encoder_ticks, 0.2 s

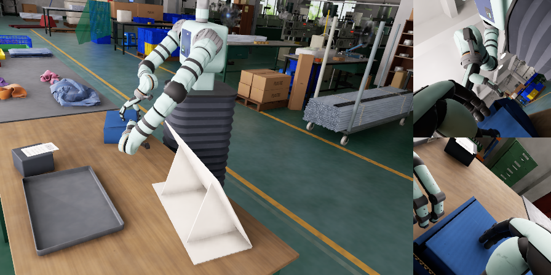R joints 48 1 -75 86 49 -114 129, 354 109 904, -7 1 -100, 99 -8 -7, 60, tips 13 3 105, 18 75 105, 4 75 105. L joints 40 44 -88 47 -28 107 4, 355 205 881, -8 -81 -57, 6 57 -82, 21, tips 12 -21 105, 17 -53 104, 3 -55 105. Torso joints 381. Base. Camera 479 1553 1462, -32 -86 -40, -95 30 10
2597,2056,1198,3025,2610,748,3519,60,13,3,105,18,75,105,4,75,105,2502,2547,1047,2582,1730,3263,2094,21,12,-21,105,17,-53,104,3,-55,105,381,0,0,2048

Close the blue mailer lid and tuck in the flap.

2597,2057,1196,3015,2610,766,3510,61,13,3,105,18,75,105,4,78,106,2509,2580,1049,2610,1728,3269,2100,24,13,-20,104,17,-57,105,3,-57,105,380,0,0,2048
